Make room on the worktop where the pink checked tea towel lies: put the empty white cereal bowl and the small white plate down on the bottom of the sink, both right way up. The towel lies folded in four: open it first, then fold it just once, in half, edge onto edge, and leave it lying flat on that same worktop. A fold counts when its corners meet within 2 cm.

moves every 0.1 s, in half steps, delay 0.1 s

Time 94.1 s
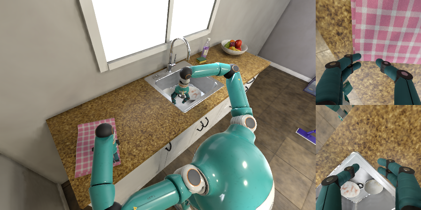C547 R548675423500600500400500501042t500470645i512529646m488529646e621621438 L451689332500600500468500595033t500526646i512475647m488475647e470639261

L498526496
L498520499
L498516499
L498510499
L500506500
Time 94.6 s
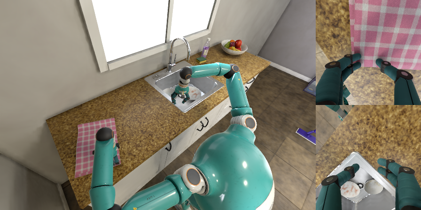C547 R548675423500600500400500501042t500470645i512529646m488529646e621621438 L451694331500600500469500595033t500526646i512475647m488475647e471640260

hold
L498506499
Lm500499500
Li500499500
hold
L500504500
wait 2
L513502515500494500500
L530502536500488500500
R500500500 L545504552500484500500i500499501
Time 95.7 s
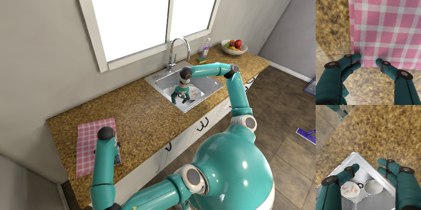C547 R548675423500600500400500501042t500470645i512529646m488529646e621621438 L454694335500600500464500593034t500526646i512475646m488475646e469640262

L554502561500480500500e485484549
L557502567500480500500
L559502568501480498500
L559504568501478498500
L559504568500478500500m500499501
